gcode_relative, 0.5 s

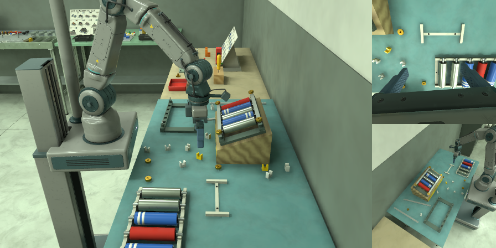R 436 -189 1090, 0 0 -100, 0 -100 0, 110. Base. Camera 386 -1164 1637, 0 89 -46, 100 -2 -3

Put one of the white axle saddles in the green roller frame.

G91 G1 X-0.1 Y-0.5 Z0.3
M100 (base) 97.4 -4.6 -5.7
